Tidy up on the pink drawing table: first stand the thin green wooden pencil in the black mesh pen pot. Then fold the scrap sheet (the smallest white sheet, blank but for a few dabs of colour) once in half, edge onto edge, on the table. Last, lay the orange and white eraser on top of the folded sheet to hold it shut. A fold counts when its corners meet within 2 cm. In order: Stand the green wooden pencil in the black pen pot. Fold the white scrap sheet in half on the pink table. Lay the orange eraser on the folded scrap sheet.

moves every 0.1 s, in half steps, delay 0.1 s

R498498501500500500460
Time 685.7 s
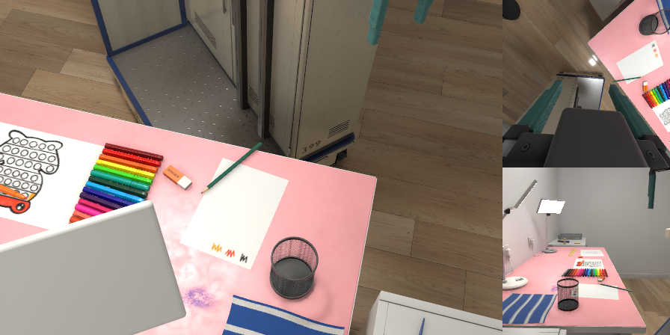C559 R556671416501600500414501449080e496582479

R493506500500504500460
R482516497500508500460
R464534491500516500463
R446550489500526500500
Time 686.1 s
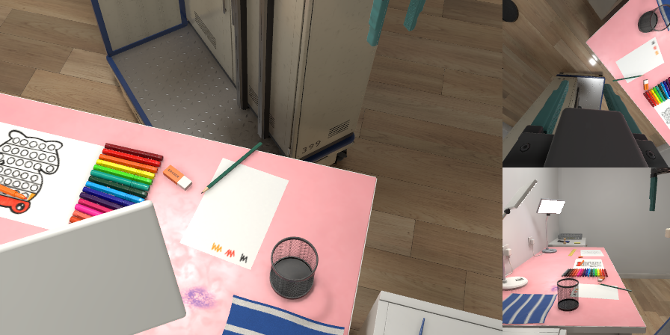C559 R553673416501600500412501453055e496582479

R433564487500534500500
R426570487500536500500
R425572485500536500500
R427570484500536500500
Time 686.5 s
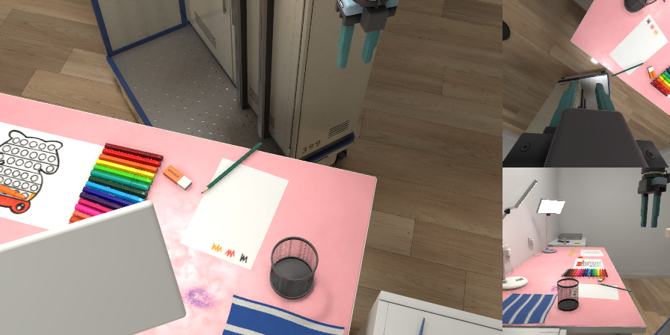C559 R539688413500600500403501476032e493582478

R427570484500536500500
R425572485498536501500
R425572485498538501500
R428570486500536500500
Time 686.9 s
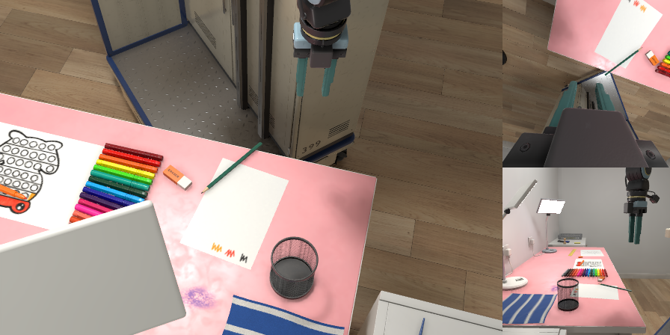C559 R523703409500600500400500503032e491584473

R427570484500536500500
R427570484500536500500
R425572485500536500500
R427570484498536501500
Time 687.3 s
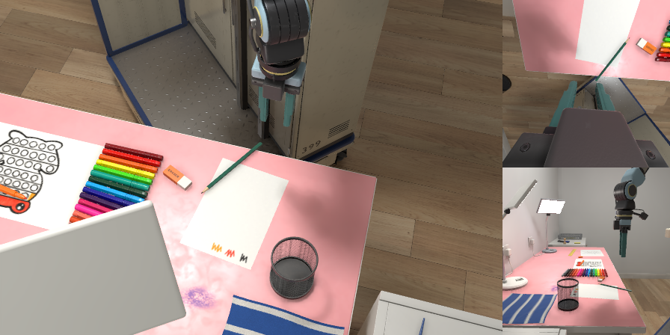C559 R508719405500600500405500530032e490589465

R428572486498538501500
R428570486500538500500
R428572486500536500500
R432576485500532500500
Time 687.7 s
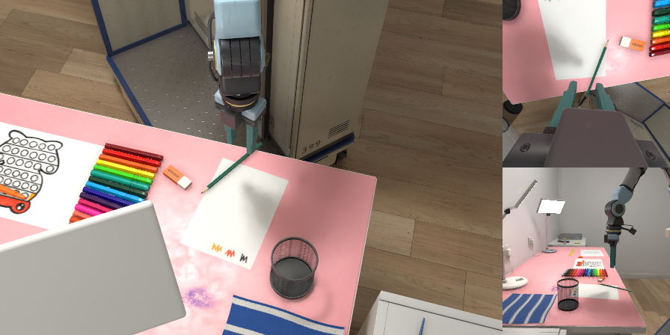C559 R492735402500600500417500555032e487597455

R443582488500528500500
R458588493498520501500
R476576496498512501500
R490554499
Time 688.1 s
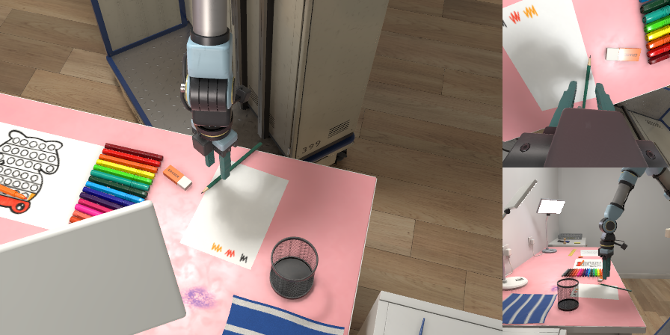C559 R481753400500600500428500570032e482608443

R498528501
R501510502
hold
hold
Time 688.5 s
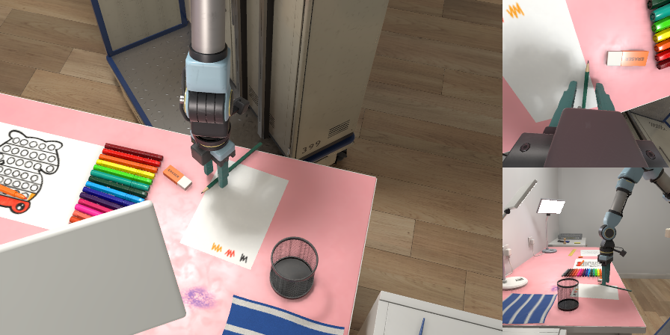C559 R480759399500600500429500570032e482614439

hold
hold
R501496502
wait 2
R500498500500500500494
R499500498
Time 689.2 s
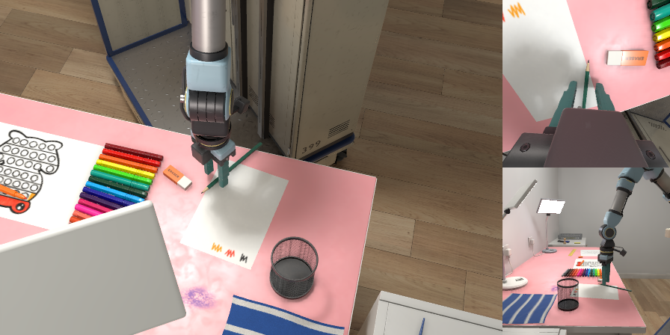C559 R481758399500600500429500570032e482614439

R497502495
R496506493
R498508497499502498500
R500510500
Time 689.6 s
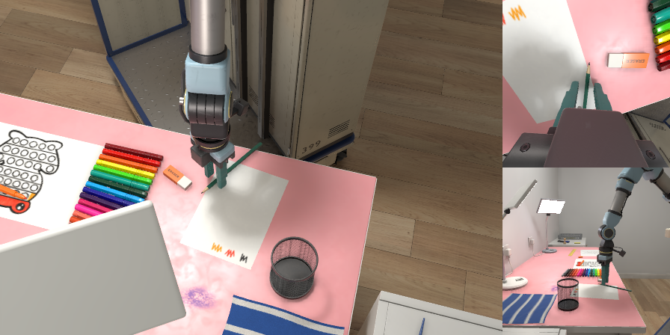C559 R480759398500600500429500570026e482615438

R498510501
R498510501
R498510501
R500510500
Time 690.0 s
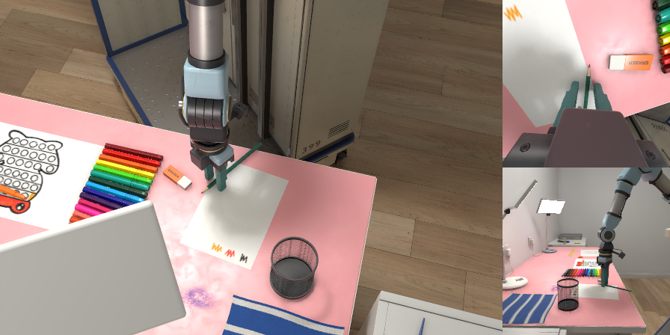C559 R480761398500600500429500571026e481617437

R500498500
hold
hold
hold
hold
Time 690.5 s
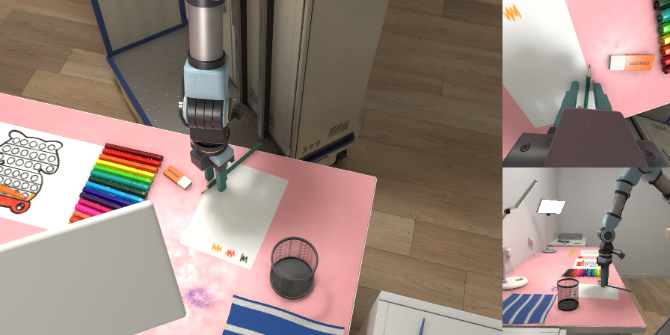C559 R480762398500600500429501571026e481617437

hold
R500498500500500500493
hold
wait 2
R499498503500500500481
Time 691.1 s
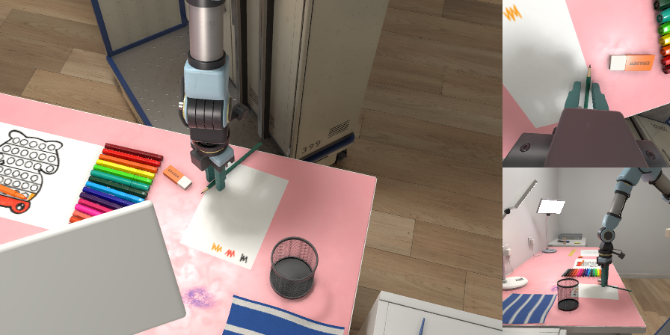C559 R480761398500600500429500571019e481617437

hold
hold
R500498500
hold
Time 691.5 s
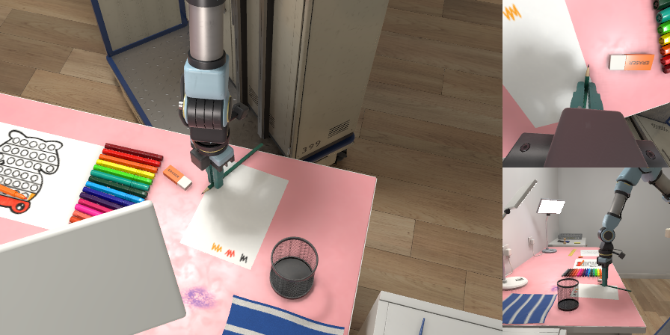C559 R480761398500600500429500571007e481617437

hold
R500496500
R500484500
R502466496499500503500
R510440486495502510500
R523422472487504517500
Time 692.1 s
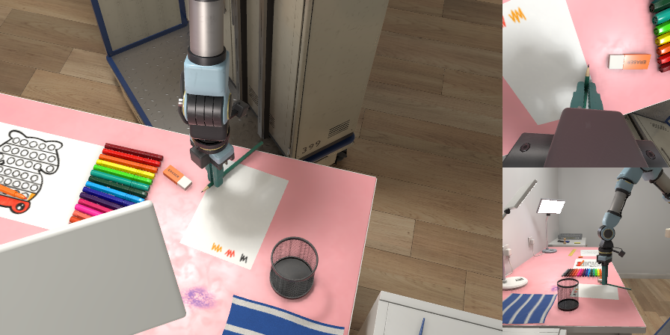C559 R480758398500600499430500571007e482614439

R530418461482504525500
R533424454480506529500
R538424451477506531500e618496566
R538422451477506531500e599502561
